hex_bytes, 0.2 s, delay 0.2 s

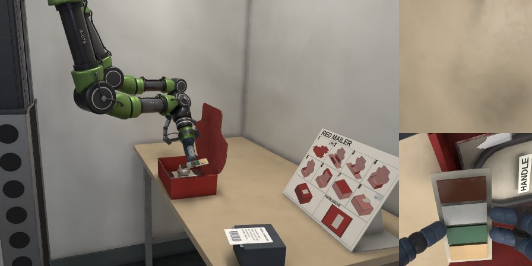R -15 423 1228, 22 97 7, -15 -4 99, 42, tips 0 -28 129, 12 32 131, -12 32 131. L -85 406 1671, 37 93 4, -87 36 -35, 126, tips 0 90 136, 12 -89 137, -12 -89 137. Base. Camera 553, 0 24 97, 100 -2 0

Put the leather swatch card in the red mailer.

7F98E486A803864797C8C800800800800800800800800800800800800800800800000800800800800800800800800800800800800
